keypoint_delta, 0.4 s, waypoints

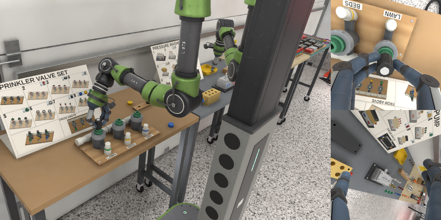R 332 531 1570, -8 71 70, -8 -71 70, 126, tips 0 -75 146, 12 74 147, -12 74 147. L -210 660 970, 0 100 0, -58 0 -82, 21, tips 0 19 145, 12 -18 145, -12 -19 146. Camera 792, 5 50 86, 99 -11 0

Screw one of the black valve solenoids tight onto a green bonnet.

R500500500500500500501500500i500500500m500500500 L500500500498499529503499472t500494498i500502500m500506498
